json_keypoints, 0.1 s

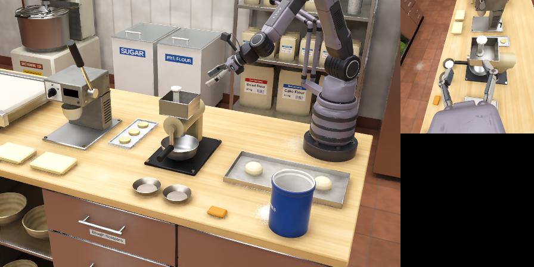R 510 -16 1252, 65 -45 -61, -48 -87 12, 62. Camera 1126 1331 1801, -36 -82 -45, -92 39 2
{"arm": {"points": [432.2, 37.3, 1326.2, 530.1, 19.3, 1247.5, 490.4, -52.0, 1257.3]}}

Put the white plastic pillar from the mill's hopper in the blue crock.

{"arm": {"points": [454.5, -6.7, 1310.3, 552.2, -27.9, 1232.3, 506.3, -95.9, 1236.5]}}
